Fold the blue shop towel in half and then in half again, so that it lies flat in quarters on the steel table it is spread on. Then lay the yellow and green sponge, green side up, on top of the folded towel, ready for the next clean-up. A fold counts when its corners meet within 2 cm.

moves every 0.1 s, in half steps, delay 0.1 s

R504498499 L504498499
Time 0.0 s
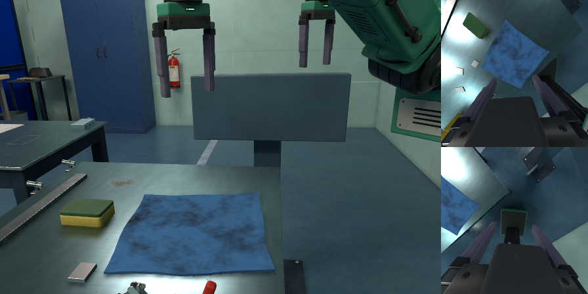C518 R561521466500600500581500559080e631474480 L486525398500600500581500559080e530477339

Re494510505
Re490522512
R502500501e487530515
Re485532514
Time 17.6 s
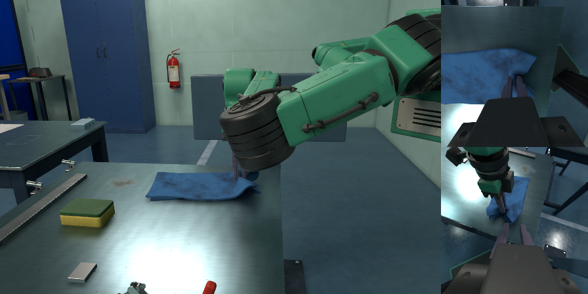C518 R534563454431572492488500599024e637510494 L508582441500600508600500495008e513531362

L428438504
L422454504
L424472502
L454486501
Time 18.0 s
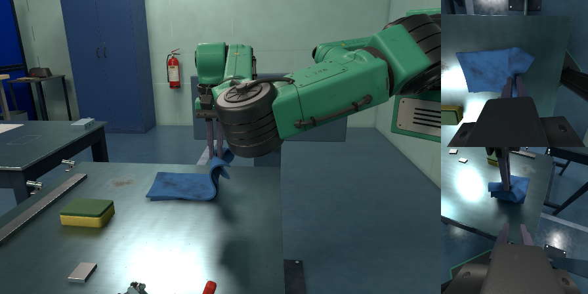C518 R534563454431572492489500599024e637510494 L492571442501600507600499495008e511528368

hold
hold
hold
hold
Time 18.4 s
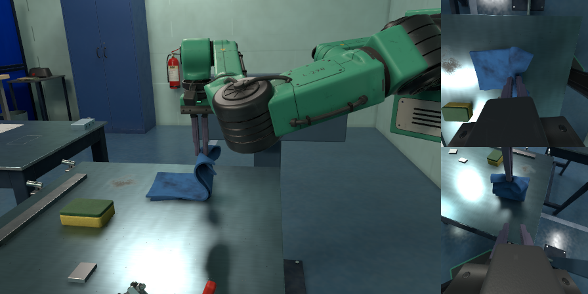C518 R534563454431572492488500599024e637510494 L488570442500600508600500495008e511528368

L502500501
hold
hold
hold
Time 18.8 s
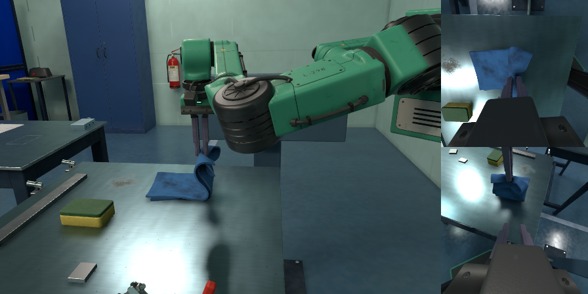C518 R534563454431572492488500599024e637510494 L488570442500600507600500495008e511528368

L493502496500496500500
L479512494500492500500
L461526497502490501500
L448538501502490501500
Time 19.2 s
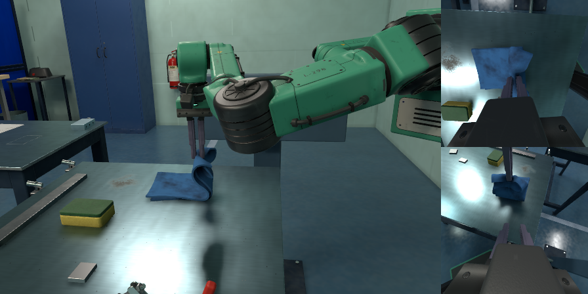C518 R534563454431572492488500599024e637510494 L483573441500600508600500500008e511529369

L446542501
L453542503
L466538502
L477530499
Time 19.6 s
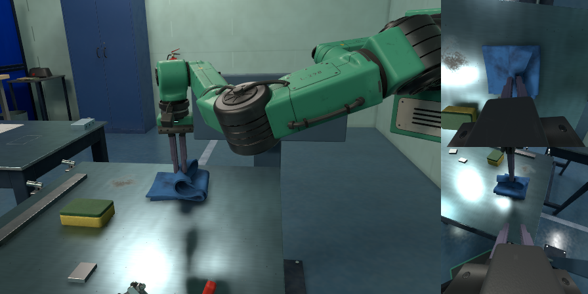C518 R534563454431572492488500599024e637510494 L473583442501600508600499502008e512531374

L490516499
hold
L502498499499500502500
hold
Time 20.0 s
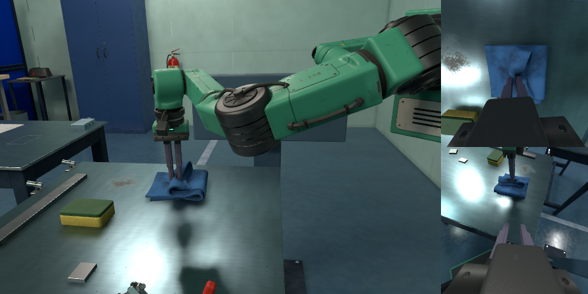C518 R534563454431572492488500599024e637510494 L471585442500600508600500502008e512531374

hold
L498496499
L496496499500500500538
hold
L502498501
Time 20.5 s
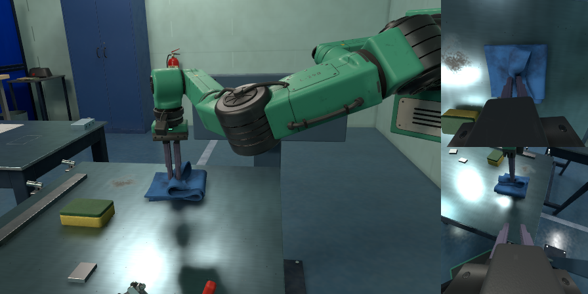C518 R534563454431572492488500599024e637510494 L470585442500600508600500502011e512531375

hold
L500496500
L485494500
L470492502
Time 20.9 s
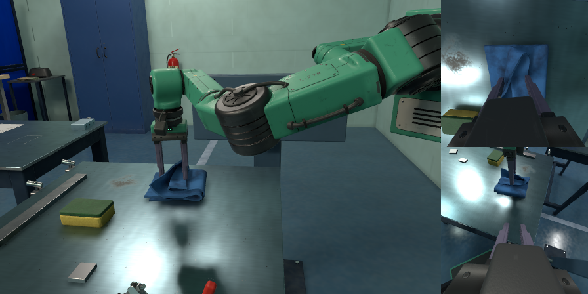C518 R534563454431572492488500599024e637510494 L469585442500600508600500502046e512531376

L458488502
L453482503
L456468501
L463452499
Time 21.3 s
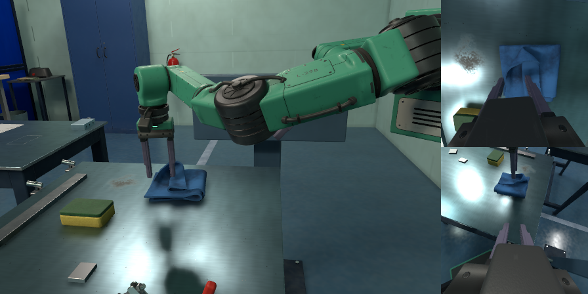C518 R534563454431572492489500599024e637510494 L460582443501600508600499502046e512527386

L475442499
L484442497501496502500
L485460487503484503500
L479478473506470502534
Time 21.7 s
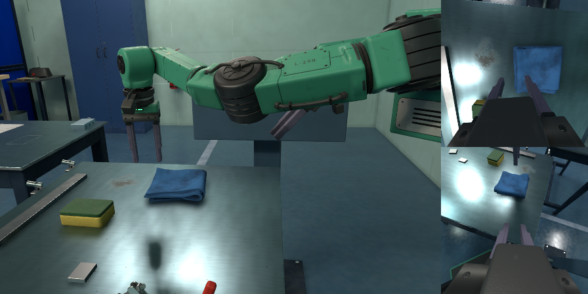C518 R534563454431572492488500599024e637510494 L454571443500600509600500505046e511521389

L473488458510456503500
L467488450513448504500e491506445
L463490447513444504500e496502444
L463494447513442506500
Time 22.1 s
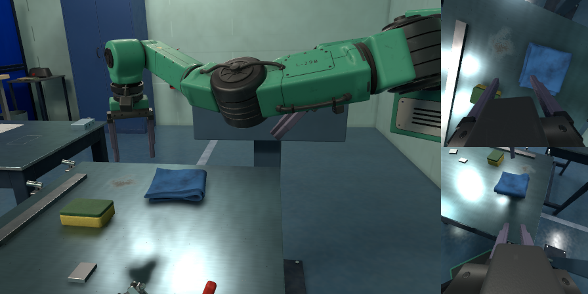C518 R534563454431572492488500599024e637510494 L446568433493599515592500538080e510522379

L465498450512442508500
L465502450510442509500
L463508449510442509500
L463514449509442511500
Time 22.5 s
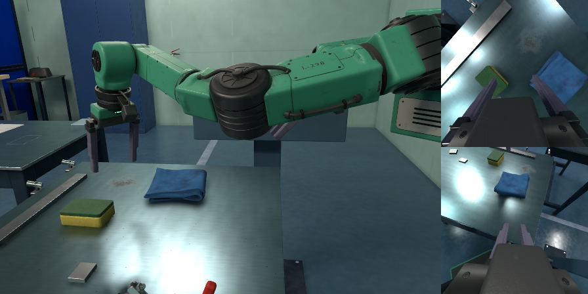C518 R534563454431572492488500599024e638510494 L437569422480596517566500575080e510524368

L463518447507442512500
L465520450505444512500
L470518460503454511500
L478514468502466509500
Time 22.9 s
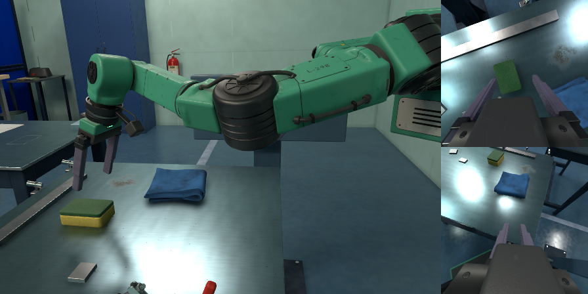C518 R534563454431572492488500599024e638510494 L430573412467594512534500594080e511526364

L491506483501482504500
L500500494501494502500
hold
hold
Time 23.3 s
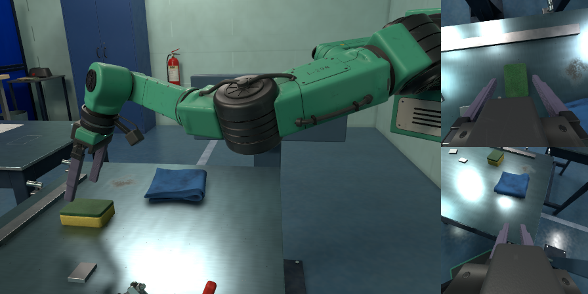C518 R534563454431572492488500599024e638510494 L426575408462592507517500598080e512527363

hold
hold
L504522501
L504546501498502499500
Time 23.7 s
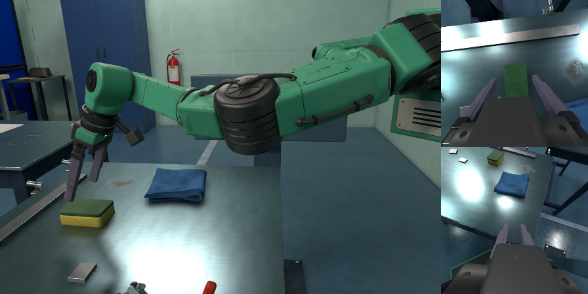C518 R534563454431572492488500599024e638510494 L426577408462592507518500598080e512527363

L504552501
L504546499
L504538499
L504528499
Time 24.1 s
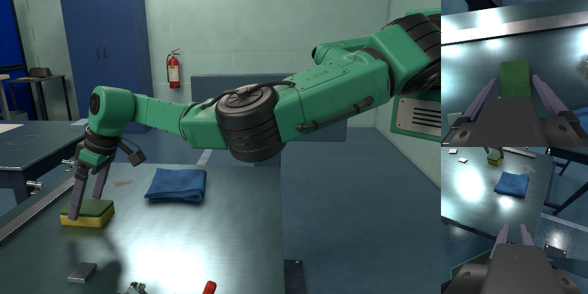C518 R534563454431572492488500599024e638510494 L427588408463592507518501598080e513531365

L504514499
hold
L502498499
L502496499500500500474
hold
